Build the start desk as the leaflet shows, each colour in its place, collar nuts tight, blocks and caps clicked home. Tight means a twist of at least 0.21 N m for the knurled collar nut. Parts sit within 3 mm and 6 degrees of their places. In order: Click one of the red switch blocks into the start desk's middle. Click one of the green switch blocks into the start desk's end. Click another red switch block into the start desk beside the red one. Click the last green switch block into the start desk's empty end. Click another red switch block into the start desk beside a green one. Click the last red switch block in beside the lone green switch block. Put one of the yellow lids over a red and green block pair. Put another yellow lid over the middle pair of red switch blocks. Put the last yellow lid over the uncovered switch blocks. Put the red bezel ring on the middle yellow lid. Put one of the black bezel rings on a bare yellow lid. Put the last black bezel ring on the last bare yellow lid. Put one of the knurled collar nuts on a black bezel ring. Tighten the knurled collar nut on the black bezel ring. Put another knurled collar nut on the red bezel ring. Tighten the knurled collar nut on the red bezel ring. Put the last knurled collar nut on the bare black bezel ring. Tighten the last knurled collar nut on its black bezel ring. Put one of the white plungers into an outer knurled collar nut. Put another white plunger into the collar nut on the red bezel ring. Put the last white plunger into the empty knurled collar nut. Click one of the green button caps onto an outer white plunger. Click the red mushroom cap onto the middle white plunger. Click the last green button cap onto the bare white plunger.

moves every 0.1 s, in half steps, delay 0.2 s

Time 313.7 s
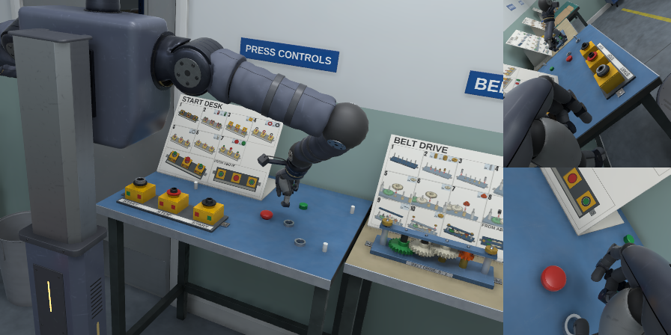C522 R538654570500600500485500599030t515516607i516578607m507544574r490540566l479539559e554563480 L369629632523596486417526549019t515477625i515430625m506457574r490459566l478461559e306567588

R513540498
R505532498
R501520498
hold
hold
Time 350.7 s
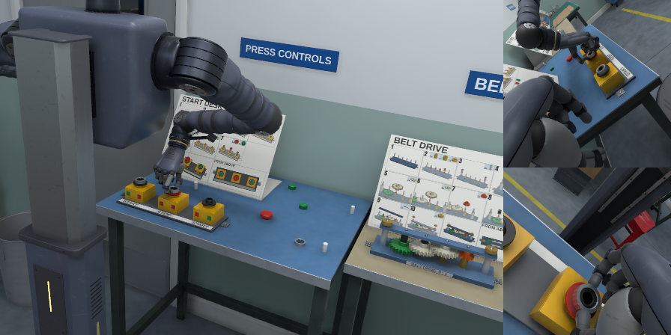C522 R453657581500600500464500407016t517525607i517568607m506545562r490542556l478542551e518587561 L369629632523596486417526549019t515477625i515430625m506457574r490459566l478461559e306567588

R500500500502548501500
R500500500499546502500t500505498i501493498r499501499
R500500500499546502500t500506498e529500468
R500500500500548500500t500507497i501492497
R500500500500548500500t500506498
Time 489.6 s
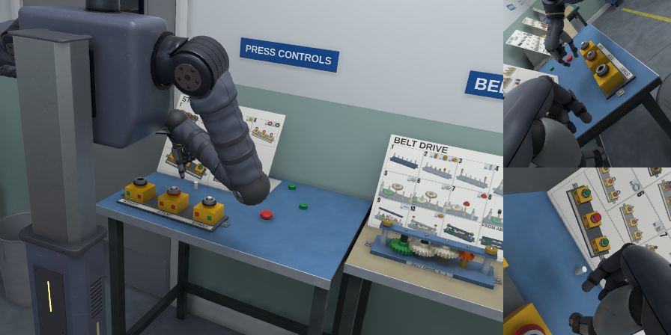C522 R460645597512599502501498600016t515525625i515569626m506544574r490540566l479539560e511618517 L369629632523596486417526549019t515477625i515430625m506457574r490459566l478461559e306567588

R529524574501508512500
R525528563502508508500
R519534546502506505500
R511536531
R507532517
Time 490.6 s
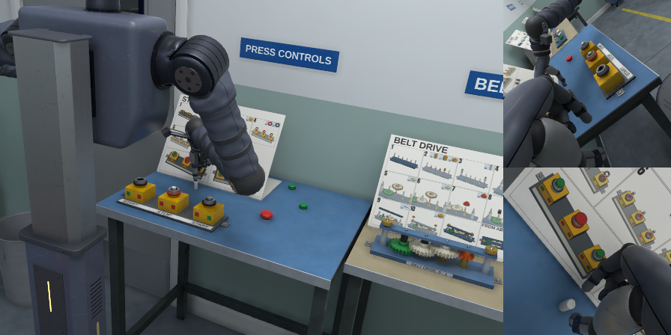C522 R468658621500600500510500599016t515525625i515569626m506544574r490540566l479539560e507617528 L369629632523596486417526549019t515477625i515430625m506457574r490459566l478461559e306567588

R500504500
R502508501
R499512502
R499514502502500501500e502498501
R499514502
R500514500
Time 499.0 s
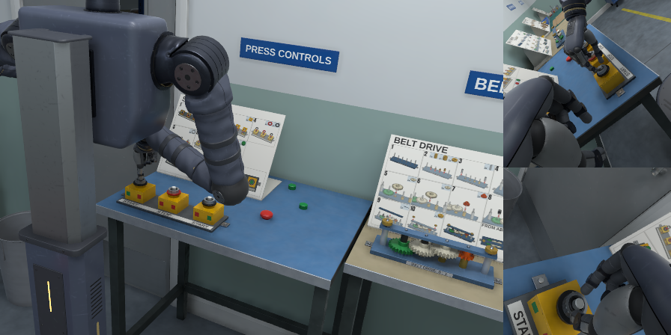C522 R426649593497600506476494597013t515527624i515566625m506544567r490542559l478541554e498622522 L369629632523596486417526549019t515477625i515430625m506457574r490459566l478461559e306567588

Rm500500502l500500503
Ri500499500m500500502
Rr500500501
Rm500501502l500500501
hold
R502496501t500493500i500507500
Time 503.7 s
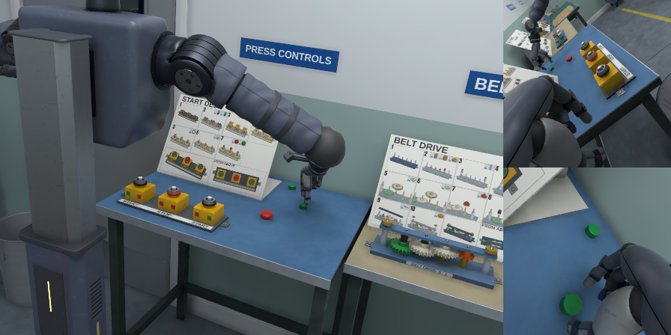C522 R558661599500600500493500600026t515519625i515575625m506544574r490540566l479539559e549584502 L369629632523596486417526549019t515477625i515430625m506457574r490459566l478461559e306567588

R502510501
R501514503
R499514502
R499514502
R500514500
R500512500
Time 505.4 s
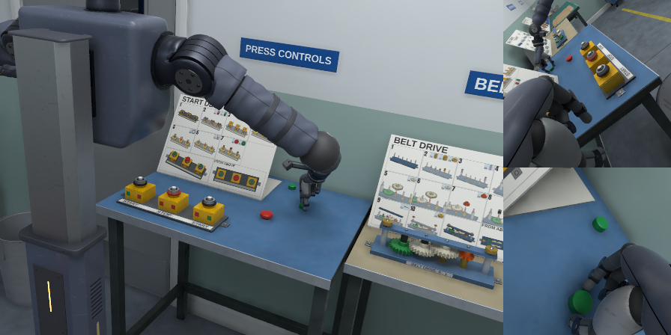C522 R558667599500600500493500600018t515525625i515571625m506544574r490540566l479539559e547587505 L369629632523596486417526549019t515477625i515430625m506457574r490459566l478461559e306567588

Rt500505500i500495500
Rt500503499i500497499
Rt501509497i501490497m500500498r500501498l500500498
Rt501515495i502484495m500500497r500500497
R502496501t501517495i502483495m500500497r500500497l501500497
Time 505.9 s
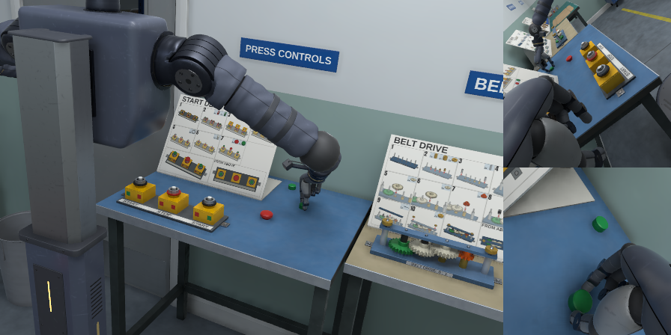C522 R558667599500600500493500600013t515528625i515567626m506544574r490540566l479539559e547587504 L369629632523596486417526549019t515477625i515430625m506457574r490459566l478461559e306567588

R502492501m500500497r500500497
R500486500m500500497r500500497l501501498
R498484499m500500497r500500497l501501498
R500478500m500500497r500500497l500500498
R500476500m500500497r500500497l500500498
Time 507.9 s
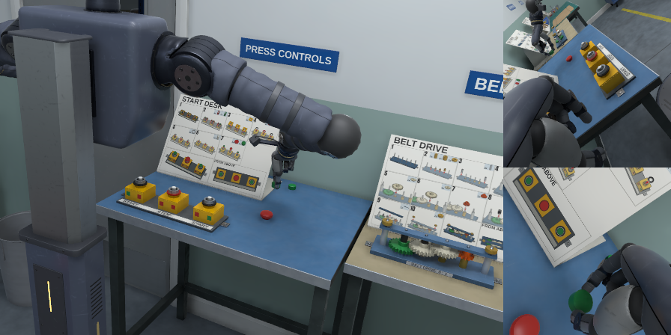C522 R530644586502600503493497600012t515529624i515566625m507545562r490543556l478542551e553572488 L369629632523596486417526549019t515477625i515430625m506457574r490459566l478461559e306567588

R404486485
R402490493
R402494498
R400498501
R399500503
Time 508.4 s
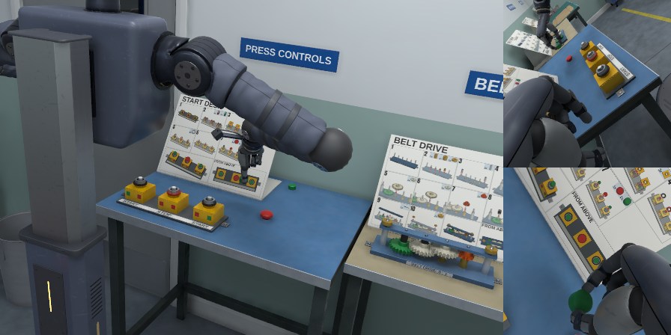C522 R504640581503600504493496600012t515529624i515566625m507545562r490543556l478542551e550580487 L369629632523596486417526549019t515477625i515430625m506457574r490459566l478461559e306567588

R401498504
R401496504
R402496505
R403498507
R402502514e425558555
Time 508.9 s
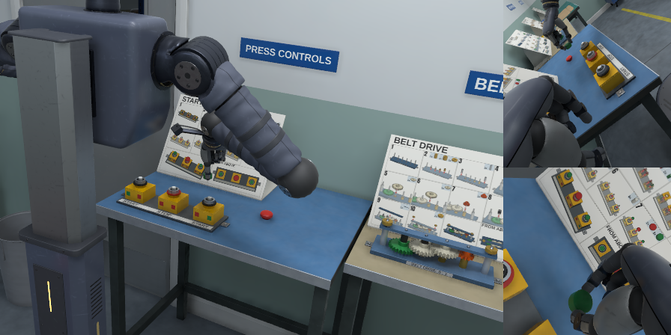C522 R476639582502600504493496600012t515529624i515566625m507545562r490543556l478542551e536602498 L369629632523596486417526549019t515477625i515430625m506457574r490459566l478461559e306567588

R400504517
R398506521
R399508523
R405508525
R413508527502500501500e428518546
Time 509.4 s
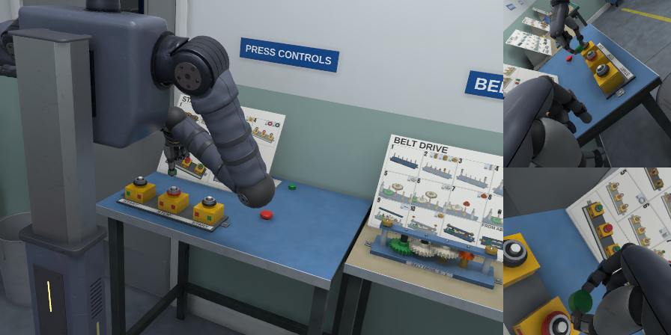C522 R449640586502600504493497600012t515529624i515566625m507545562r490543556l478542551e513618513 L369629632522596486417526549019t515477625i515430625m506457574r490459566l478461559e306567588

R427510522
R441512516
R459514510
R477514506
R487512502
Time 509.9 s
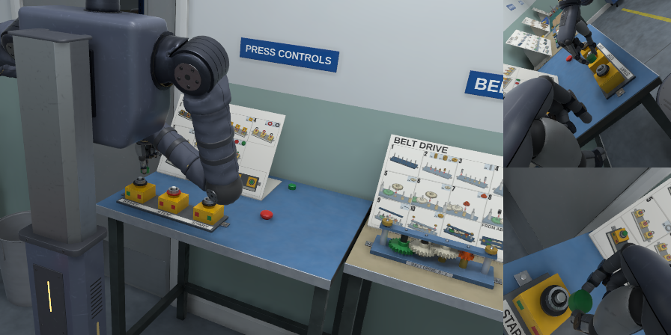C522 R428643592502600504493496600012t515529624i515566625m507545562r490543556l478542551e494623523 L369629632523596486417526549019t515477625i515430625m506457574r490459566l478461559e306567588

R494510503
R496506503
hold
hold
hold
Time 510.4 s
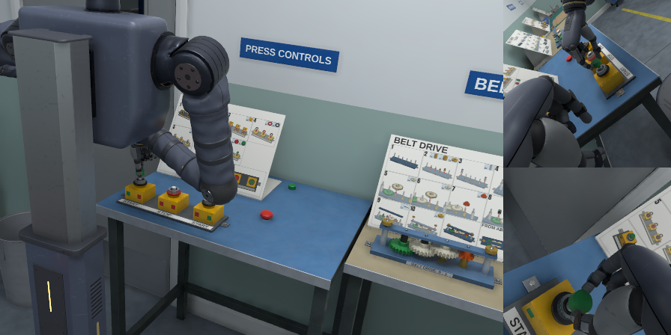C522 R425646593502600504493496600012t515529624i515566625m507545562r490543556l478542551e491623524 L369629632523596486417526549019t515477625i515430625m506457574r490459566l478461559e306567588

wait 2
R502502501499500502500
R502504501
R503504499
R501504498
R500504500499500502500
R500504500
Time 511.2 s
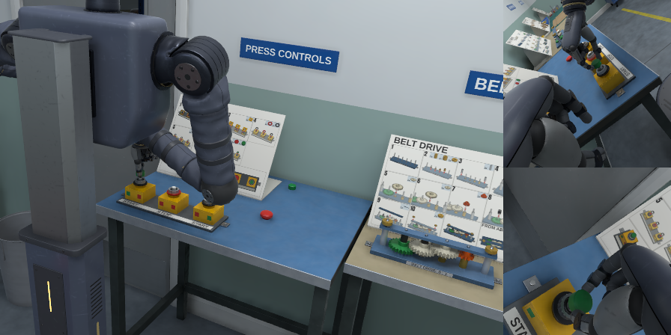C522 R426646593501600504493496600012t515529624i515566625m507545562r490543556l478542551e491623524 L369629632523596486417526549019t515477625i515430625m506457574r490459566l478461559e306567588

hold
hold
hold
R502502501t500517495i503484495
R502504501
R500506500
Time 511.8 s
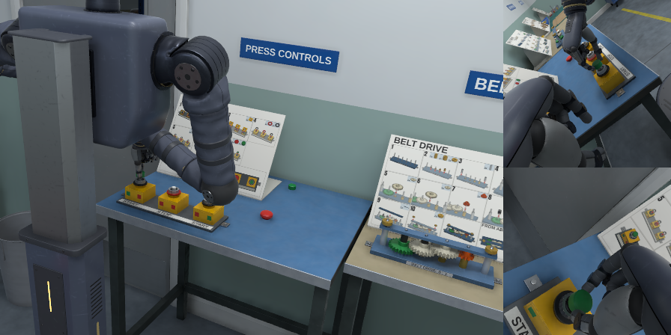C522 R426647593501600503493497600012t515529624i515566625m507545562r490543556l478542551e491623523 L369629632523596486417526549019t515477625i515430625m506457574r490459566l478461559e306567588

R500506500
R500506500
R500504500
R501504498
R502504501
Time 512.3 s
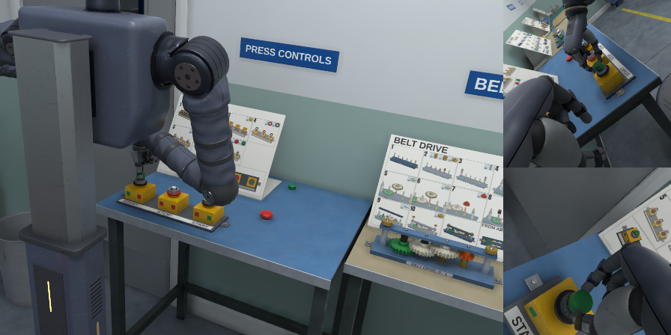C522 R426648593501600503493497600012t513529624i516566625m507545562r490543556l478542551e491623523 L369629632523596486417526549019t515477625i515430625m506457574r490459566l478461559e306567588

R502504501
Rt503517495
hold
hold
Rt503526491i503475491m500500501r500500501
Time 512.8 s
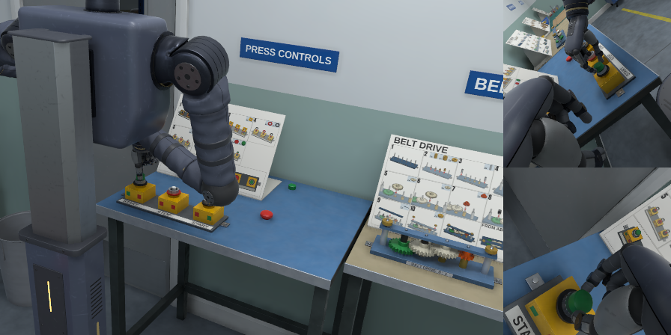C522 R426649593501600503493497600012t513529624i516566625m507545562r490543556l478542551e491623522 L369629632523596486417526549019t515477625i515430625m506457574r490459566l478461559e306567588

Rt504534485i505468485
R502504501i506467485
R502508501t505535485r500500499
R500510500i505466485m500500499
R500512500
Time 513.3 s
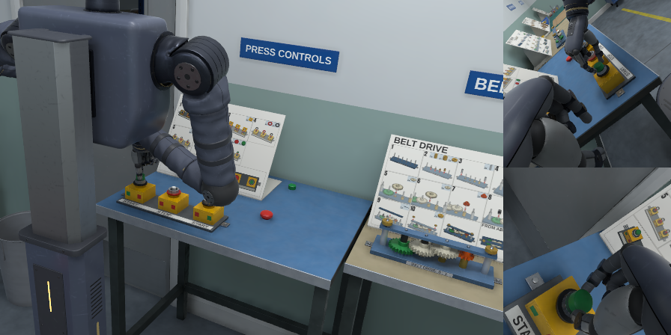C522 R426649593501600503493497600011t514530624i516566625m507545563r490543557l478542551e492623522 L369629632523596486417526549019t515477625i515430625m506457574r490459566l478461559e306567588

R500514500
R500516500500500500500
hold
hold
R501512503t506532487i505469487
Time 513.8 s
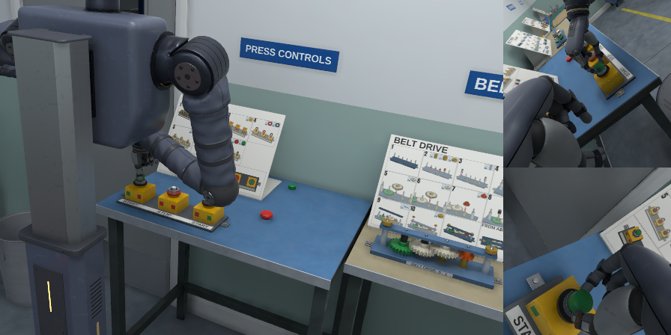C522 R426650593500600504493496600011t514530624i516565625m507545562r490543556l478542551e492623522 L369629632523596487417526549019t515477625i515430625m506457574r490459566l478461559e306567588

R502508501t505524491i503477491
R502506501t505518495i503483495
R503504504t504514496i502487496
R501502503t503512497i501490497
Rt502510498i500492498
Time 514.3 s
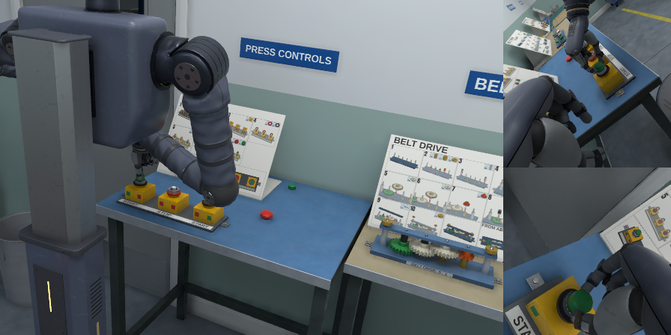C522 R426650593500600504493496600012t515529624i516565625m507545562r490543556l478542551e492623522 L369629632523596486417526549019t515477625i515430625m506457574r490459566l478461559e306567588

Rt502509498i500493499
Rt502508498i500495499m500500501
Rr500500501l500500501
Rt502507499i500496499m500500502r500499502
Rt502506499m500499503l501499502
R500500500r500499502
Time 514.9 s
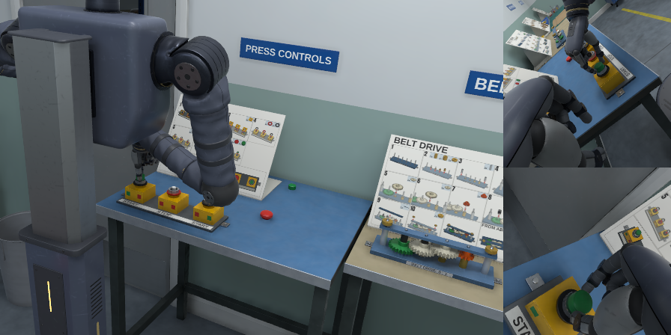C522 R426650593500600504493496600013t515528624i515566625m507545563r490543556l478542551e491623522 L369629632523596486417526549019t515477625i515430625m506457574r490459566l478461559e306567588

R500498500i501497499m500500502
R500496500m500500502l500500501
R502494501r500500501
hold
Rl500499501
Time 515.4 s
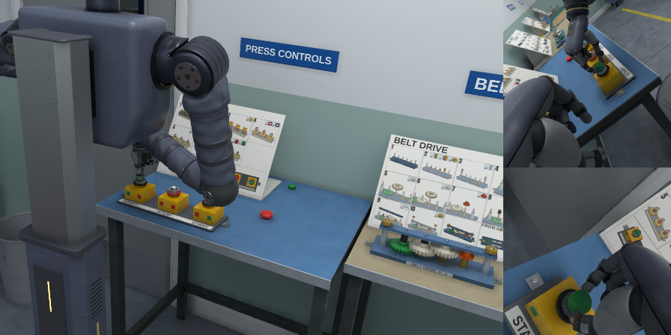C522 R426649593501600504493497600013t515528624i515567625m507544567r490542559l479541553e491623522 L369629632523596486417526549019t515477625i515430625m506457574r490459566l478461559e306567588

hold
Rt501506499m500500501
Rt501504499i500497500
Rt500502500i500499500m499500500
Rt500499500i500501500m500500499
Rt500498500i500502500
Rt500497500i500504500
Rt500496500i500505500
Rt500488500i500512500m500500503r500500502l500500502
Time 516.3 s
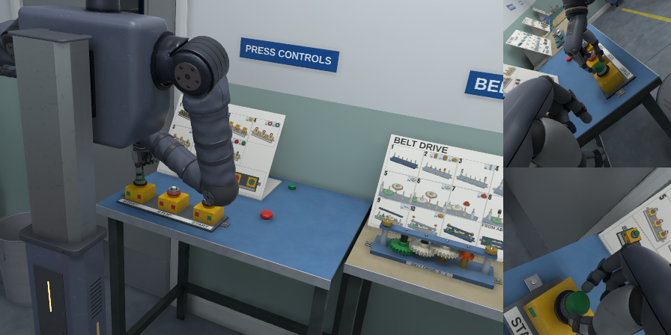C522 R426649593500600504493496600016t515525625i516568625m507544567r490542560l478540554e491623522 L369629632523596486417526549019t515477625i515430625m506457574r490459566l478461559e306567588

Rt500490500i500509500m500500505r500498503l500499504
Rm500500506r500498504l501499504
hold
Ri500501500r500500502
Rm499500501r500500502l500500501
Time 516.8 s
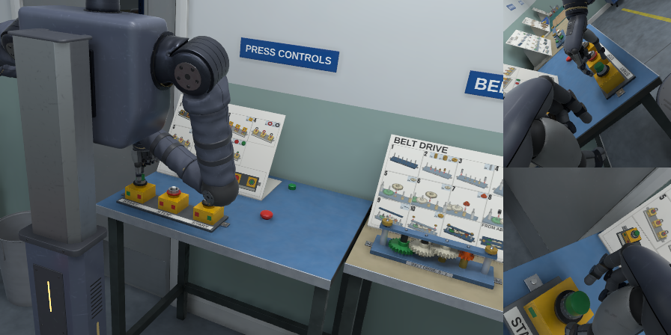C522 R426649593500600504493496600033t515514625i515579625m507543572r490540563l479539558e491623522 L369629632523596486417526549019t515477625i515430625m506457574r490459566l478461559e306567588

hold
Rm500500501
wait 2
R501492498
R501484498e503496511
R500478500
R503476499
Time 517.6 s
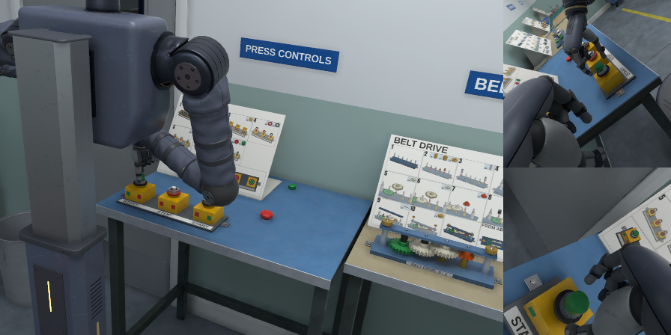C522 R426648593500600504493496600034t515513625i515580625m506544574r490540566l479539560e491623522 L369629632523596486417526549019t515477625i515430625m506457574r490459566l478461559e306567588

R511474497
R523474492
R546480486
R566488483497500501500
R581494480
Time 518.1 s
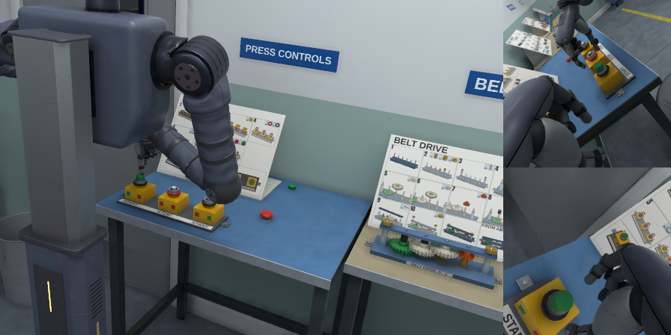C522 R430641592500600504493496600034t515513625i515580625m506544574r490540566l479539560e493622524 L369629632523596486417526549019t515477625i515430625m506457574r490459566l478461559e306567588

R589496477
R593500475498500499500e585472455
R593500475
R591498478497500501500
R591500478
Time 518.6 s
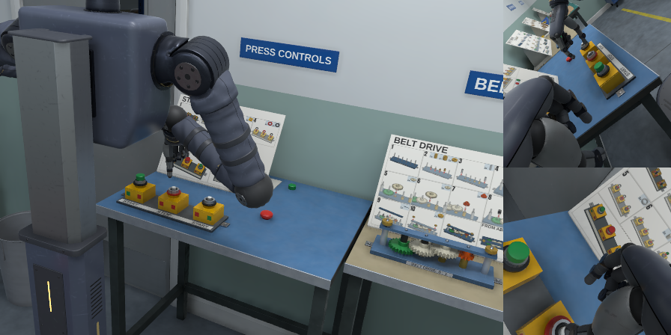C522 R453640586500600502493498600034t515513625i515580625m506544574r490540566l479539560e512618514 L369629632523596486417527549019t515477625i515430625m506457574r490459566l478461559e306567588

R594502480
R595504483498500499500
R596508485
R597512488
R596512490e557420456
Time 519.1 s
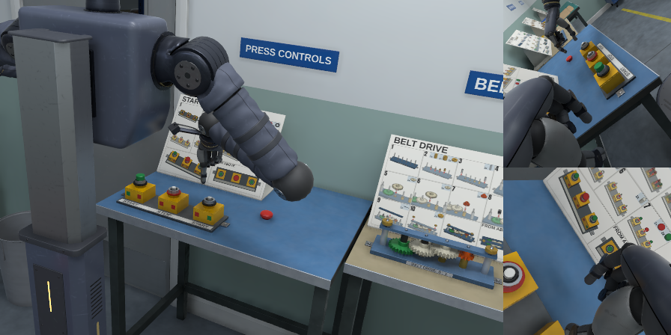C522 R479640580500600501493499600034t515513625i515580625m506544574r490540566l479539560e533604498 L369629632523596486417526549019t515477625i515430625m506457574r490459566l478461559e306567588

R595512492
R594514493
R594520493
R589530495
R580538495
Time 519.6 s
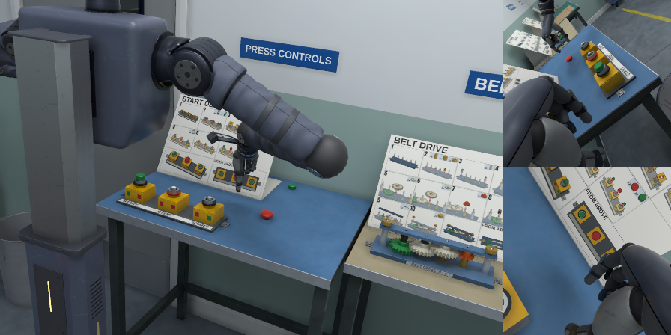C522 R505644578500600500493500600034t515513625i515580625m506544574r490540566l479539560e548583487 L369629632523596486417526549019t515477625i515430625m506457574r490459566l478461559e306567588

R568546495
R557548499
R538542500
R523534499
R513524498
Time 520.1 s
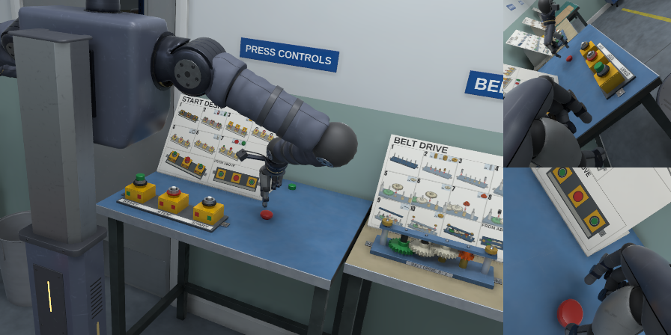C522 R525655577500600500493500600034t515513625i515580625m506544574r490540566l479539560e551575483 L369629632523596486417526549019t515477625i515430625m506457574r490459566l478461559e306567588

R507516499
hold
hold
hold
R497506501
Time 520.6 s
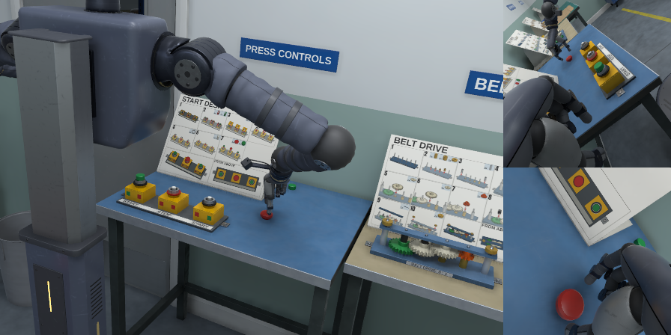C522 R527660577500600500493500600034t515513625i515580625m506544574r490540566l479539560e550577484 L369629632523596486417526549019t515477625i515430625m506457574r490459566l478461559e306567588

R499510502
R498514504
R498516504
R499516502
R500512500
R500512500
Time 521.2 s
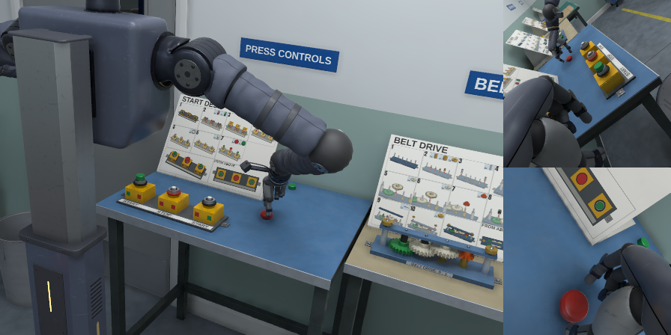C522 R527663578500600500493500600034t515513625i515580625m506544574r490540566l479539560e549580485 L369629632523596486417526549019t515477625i515430625m506457574r490459566l478461559e306567588

R500512500
R500510500
R500508500
hold
hold
